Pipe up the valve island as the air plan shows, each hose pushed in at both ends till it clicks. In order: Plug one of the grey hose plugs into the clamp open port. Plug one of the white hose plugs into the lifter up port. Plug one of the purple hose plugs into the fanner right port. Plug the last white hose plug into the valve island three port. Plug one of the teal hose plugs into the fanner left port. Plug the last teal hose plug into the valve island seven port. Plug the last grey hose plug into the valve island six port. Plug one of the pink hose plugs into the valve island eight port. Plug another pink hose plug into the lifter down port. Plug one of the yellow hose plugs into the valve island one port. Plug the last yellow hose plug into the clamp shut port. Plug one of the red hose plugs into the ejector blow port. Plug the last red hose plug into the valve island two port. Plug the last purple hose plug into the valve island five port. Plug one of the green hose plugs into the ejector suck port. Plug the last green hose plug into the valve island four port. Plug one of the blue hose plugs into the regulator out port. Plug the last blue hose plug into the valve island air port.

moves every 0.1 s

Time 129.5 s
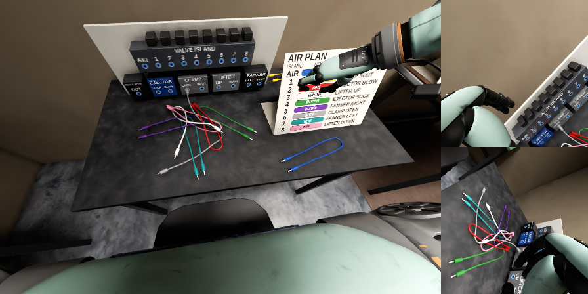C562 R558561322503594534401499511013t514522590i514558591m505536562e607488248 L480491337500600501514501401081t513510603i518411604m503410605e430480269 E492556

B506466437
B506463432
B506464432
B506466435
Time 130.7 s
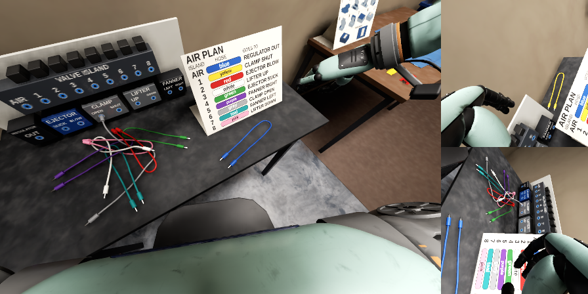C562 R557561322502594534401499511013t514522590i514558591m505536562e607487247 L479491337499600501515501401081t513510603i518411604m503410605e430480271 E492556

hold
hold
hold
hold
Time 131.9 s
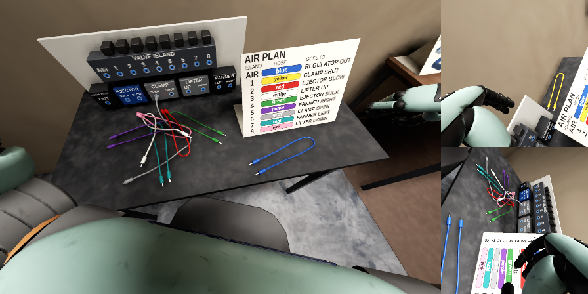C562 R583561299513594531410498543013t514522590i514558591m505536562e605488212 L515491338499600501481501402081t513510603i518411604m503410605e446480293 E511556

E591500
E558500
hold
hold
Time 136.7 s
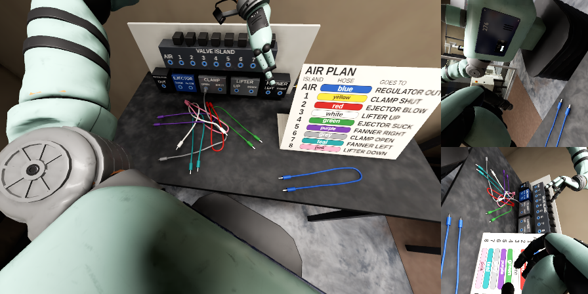C561 R601562269522594526428498569013t514522590i514558591m505536562e594488179 L524556333545589496502504600060t513511603i513412604m505463562e440518335 E530556

L459524506504508520500e496507501
L465517505503506517500e497506501
L472512504502505514500e498505501
L479507503501503511500e499503501
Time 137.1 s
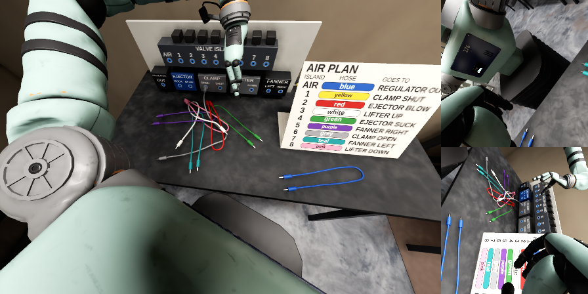C561 R601561269522594526428498569013t514522590i514558591m505536562e593488179 L508564335522598497511501599060t513511603i513412604m505463562e437520335 E530556

L486504501501501508500
L493501499
hold
hold
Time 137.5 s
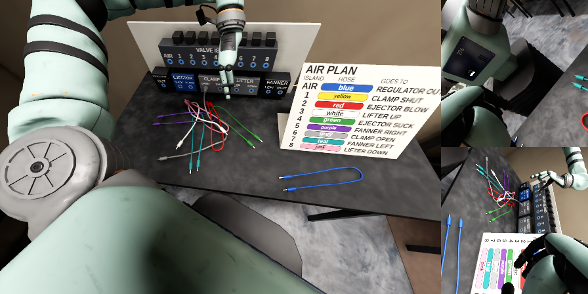C561 R601561269522594526428498569013t514522590i514558591m505536562e594488179 L504566336515599497512501599060t513511603i513412604m505463562e436521335 E530556

hold
hold
L499498499
L499497498
hold
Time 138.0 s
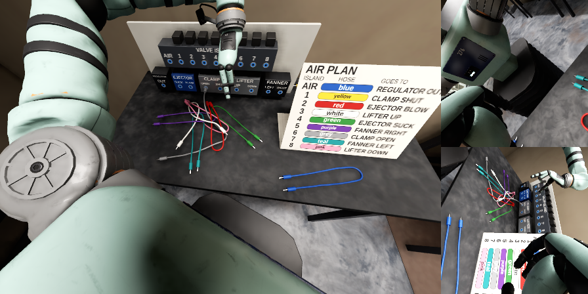C561 R601561269523594526428498569013t514522590i514558591m505536562e594488179 L504566336515599497512501599060t513511603i513412604m505463562e436520335 E530556

hold
hold
L498509500500504500500t500495501i500505501
L496520501500509500500t500491500i500510496
L495530503500512500500t500489496i500512491
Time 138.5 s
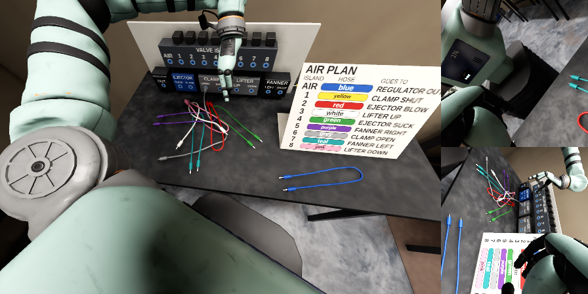C561 R601561269523594526428498569013t514522590i514558591m505536562e594488179 L503571336514599496518501598052t513506604i513419606m505463562e437522336 E530556

L494537503500514500500t500487489i500509488
L494539504500515500500t500488487i500509489
L494539504501516500500t500489490i500510494
L494539504501516500500t501490495i501510497
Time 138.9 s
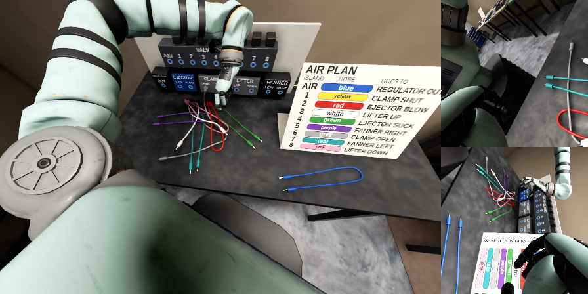C561 R601561269523594526428498569013t514522590i514558591m505536562e594488179 L501589338513599493541501591029t513490592i513433592m505463562e442529338 E530556

L494538503501515500500t501490498i501505499
L495538504501515500500t501496500i501505500
L495539504500515500500t500499500i501505500
L495535504500514500500
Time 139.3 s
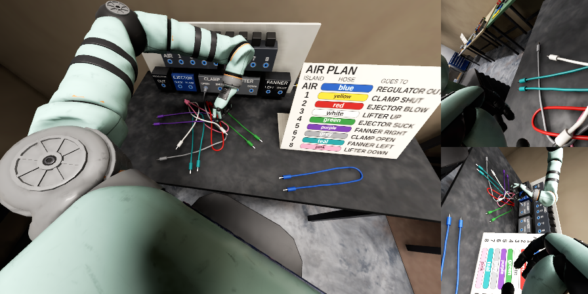C561 R601561269523594526428498569013t514522590i514558591m505536562e594488179 L499604340511599490559502581018t514482590i514440591m505463562e448536340 E530556

L495529503501512499500t500499500
L496522501501509499500t500496500
L497515500501506500500t500496500
L498507500501503500500t500498499i500503499
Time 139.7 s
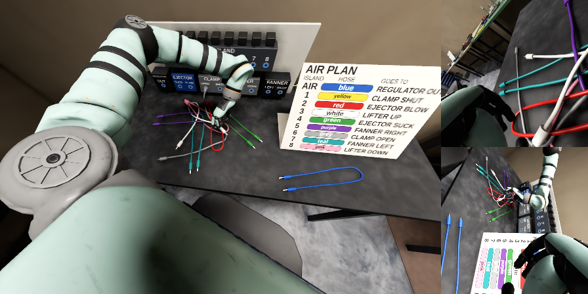C561 R601561269523594526428498569013t514522590i514558591m505536562e594488179 L497618341510599488572501569014t514480591i515443591m505463562e452541341 E530556

Lt500499500i499500500
Lt500498499i500502499
Lt501499501i500499501
L499499500
L499503500500501500500
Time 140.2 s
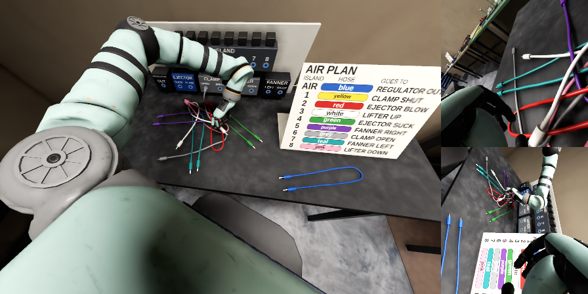C561 R601561269522594526428498569013t514522590i514558591m505536562e594488179 L497619342510599489573501569012t515478591i515443592m505463562e452541341 E530556

L499507500
L498510501500502500500
L498513501
L499514500500502500500
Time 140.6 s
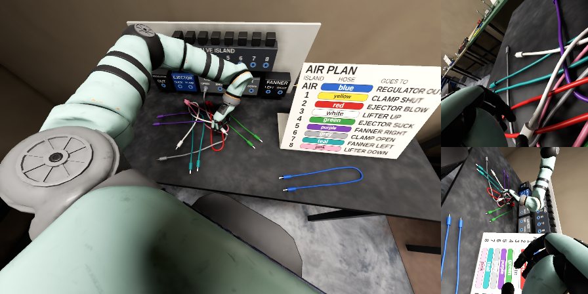C561 R601561269522594526428498569013t514522590i514558591m505536562e594488179 L497624342509599488574501567012t515478591i515443592m505463562e453544341 E530556

L500514500
L500511500
L499506499
L499502499
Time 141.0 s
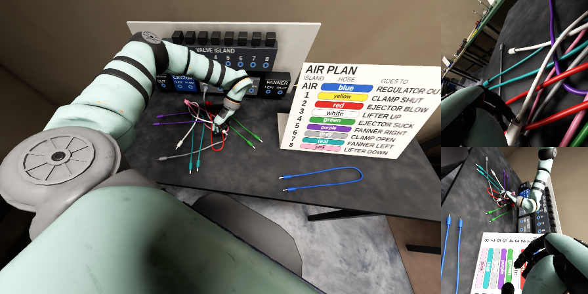C561 R601561269522594526428498569013t514522590i514558591m505536562e594488179 L497629342509599488575501566012t515478591i515443592m505463562e455548341 E530556

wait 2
Lt500497500i500503500
Lt500495500i501505500
Li501505500
Li501505500
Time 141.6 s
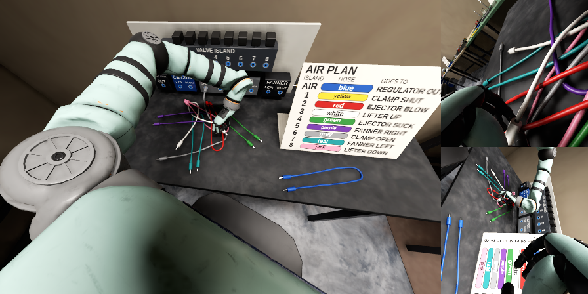C561 R601561269522594526428498569013t514522590i514558591m505536562e594488179 L497629342509599488575501566006t515474591i515447592m505463562e455548341 E530556

Li500505500
Lt500498500i500505500
Lt500499498i500503498
Lt501492495i502508494m500500498
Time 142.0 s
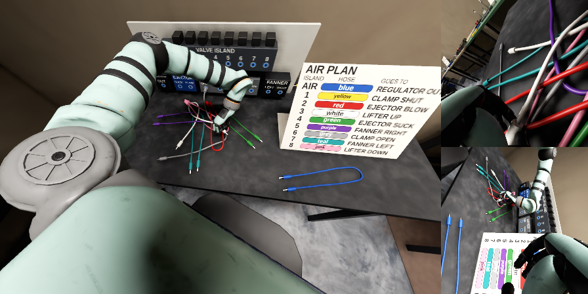C561 R601561269522594526428498569013t514522590i514558591m505536562e594488179 L497629342509599488575501566004t515473591i515451592m505463562e455548341 E530556

Lt502486491i503513490m501500497
Lt501486492i502513491
Lt501485493i502514493m500500497
hold
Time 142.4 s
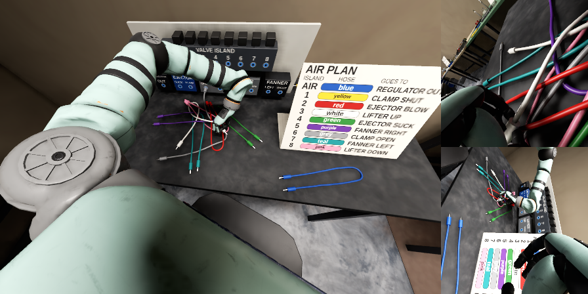C561 R601561269522594526428498569013t514522590i514558591m505536562e594488179 L497629342509599488575501566000t515470588i517453590m506463559e455548341 E530556

Lt502487494m500500497
Lt502487494i502513492m500500498
Li502512492m500500498
Lt502487493i503513492m500499498
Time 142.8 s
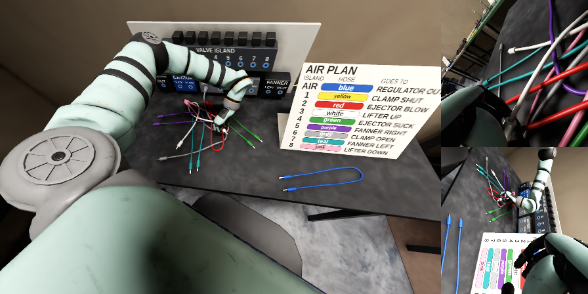C561 R601561269522594526428498569013t514522590i514558591m505536562e594488179 L497629342509599488575501566000t515467589i517458590m505463554e455548341 E530556

Lt502486491i503514490
Lt502485491
Lt502485491i503513490
hold
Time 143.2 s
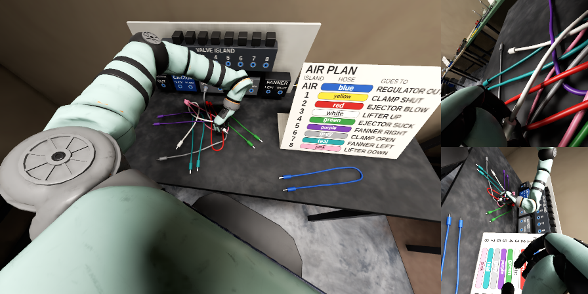C561 R601561269522594526428498569013t514522590i514558591m505536562e594488179 L497629342509599488575501566000t515466589i516459591m505462552e455548341 E530556

Lt502484490i503514489
hold
hold
hold
